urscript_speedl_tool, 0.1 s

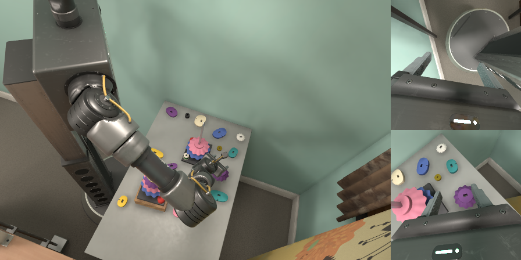R 228 1110 520, 49 72 49, 71 0 -71, 70. L -362 1296 775, 35 93 -11, -68 16 -72, 110. Base. Camera 1967, 8 84 53, 100 -9 0

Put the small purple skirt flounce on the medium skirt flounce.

speedl(in_tool([-0.038, 0.037, 0.063, -0.09, 0.01, 0.11]), a=5) # right
rq_move(92) # right
speedl(in_tool([0.000, 0.000, 0.000, 0.00, 0.00, 0.00]), a=5) # left
rq_move(0) # left
set_base([0.000, 0.000, 0.00])
